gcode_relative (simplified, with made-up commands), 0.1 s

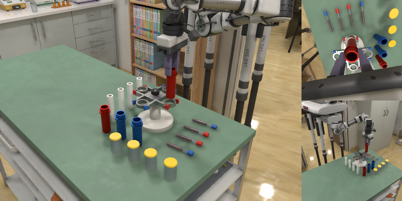R 679 74 243, 0 0 -100, 100 0 0, 31. Base. Camera 1400 506 608, -71 -50 -50, -58 81 0

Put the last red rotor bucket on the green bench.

G91 G1 X19.9 Y3.4 Z-0.6 A0.0 B0.0 C0.0 S25.1
